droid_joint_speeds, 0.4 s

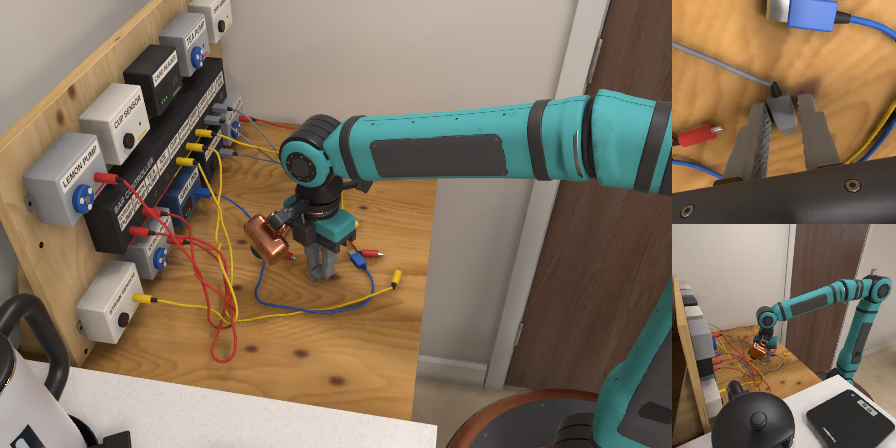R joints 38 -8 117 0 71 -77, 451 -308 21, 0 0 -100, -62 78 0, 23. Camera 555 428 738, -13 -75 -65, -98 18 -1

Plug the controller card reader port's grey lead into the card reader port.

[0.31, -0.03, 0.06, 0.73, 0.00, -0.57, 0.79]
